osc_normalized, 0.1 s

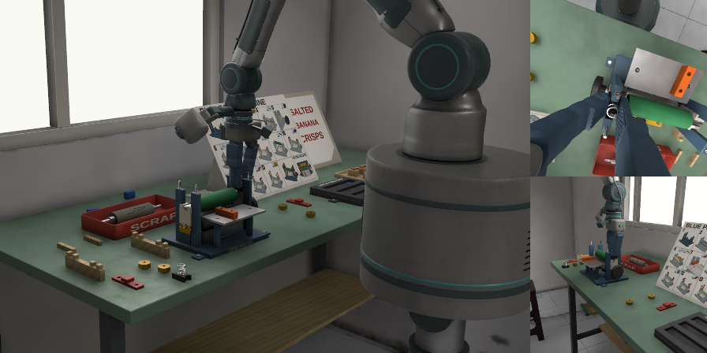R 530 12 127, 0 4 -100, 6 100 4, 16. Camera -431 1232 533, 57 -79 -24, -81 -59 2

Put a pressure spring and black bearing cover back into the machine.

[-0.001, 0.001, -0.005, 0.007, 0.003, -0.001, 0.30]
